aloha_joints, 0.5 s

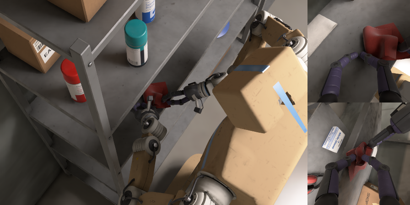R joints 43 41 -114 110 38 -31 47, 365 -96 977, 66 56 -50, 39 32 87, 14, tips 0 -15 145, 0 15 146. L joints 37 14 -75 90 -11 -48 130, 440 -27 974, 57 -45 -68, -75 -63 -22, 3, tips 0 10 146, 0 -9 147. Torso joints 689. Camera 8 523 2578, 23 -34 -91, -83 -56 0
[0.654, 0.252, -1.316, 1.566, -0.187, -0.843, 2.277, 0.03, 0.000, 0.010, 0.146, 0.000, -0.009, 0.147, 0.751, 0.710, -1.994, 1.923, 0.665, -0.550, 0.819, 0.11, 0.000, -0.015, 0.145, 0.000, 0.015, 0.146, 0.689]

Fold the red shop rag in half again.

[0.654, 0.252, -1.316, 1.566, -0.187, -0.844, 2.276, 0.03, 0.000, 0.011, 0.146, 0.000, -0.010, 0.147, 0.719, 0.735, -2.008, 1.925, 0.723, -0.490, 0.769, 0.00, 0.000, -0.009, 0.144, 0.000, 0.005, 0.144, 0.689]
